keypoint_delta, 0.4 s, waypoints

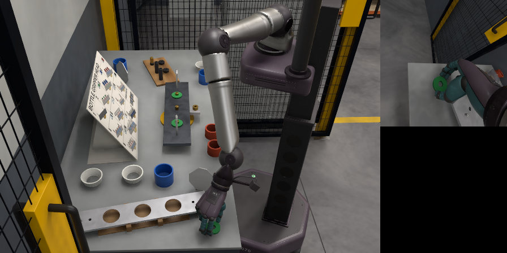R 77 1015 732, 0 100 0, -58 0 -82, 42, tips 15 16 125, 24 72 125, 6 72 125, -10 42 58, -22 41 53. Base. Camera 1033, 0 63 77, 100 0 0

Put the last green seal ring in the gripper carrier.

R499496500510500514491500486t500495500i500511500m500512500r500499505l500499504
